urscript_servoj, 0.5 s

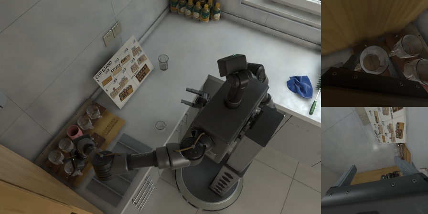R joints -27 19 -45 136 22 1 -93, 343 -84 195, 90 39 20, 12 21 -97, 110. L joints 91 51 -121 67 -57 -29 -7, 613 654 100, 29 59 -76, 90 -43 1, 75. Torso joints 762. Base. Camera -80 587 1468, 34 -35 -87, -78 -63 -5
servoj([-0.4685, 0.3335, -0.7771, 2.3818, 0.3878, 0.0092, -1.6233]) # right
rq_move(0) # right
servoj([1.5831, 0.8871, -2.1083, 1.1739, -0.9887, -0.5054, -0.1248]) # left
rq_move(81) # left
set_torso([0.762])
set_base([0.000, 0.000, 0.0000])

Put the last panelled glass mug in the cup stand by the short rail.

servoj([-0.4695, 0.3344, -0.7770, 2.3821, 0.3878, 0.0102, -1.6231]) # right
servoj([1.5787, 0.8878, -2.1088, 1.1779, -0.9856, -0.5087, -0.1219]) # left
rq_move(104) # left
set_base([0.000, 0.000, 0.0004])
